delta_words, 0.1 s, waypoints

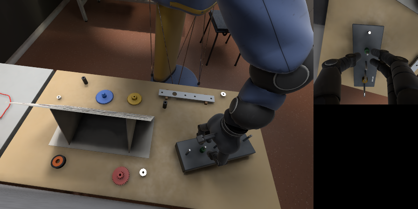R 203 527 164, 0 100 3, -23 -2 97, 24, tips 0 -24 176, 15 23 178, -15 23 178. Base. Camera 1472, 4 85 53, 100 -4 0

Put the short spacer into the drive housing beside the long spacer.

R right 1 up 31 near 1 tipnear 1t500500500i500500500m500500500 B500500500
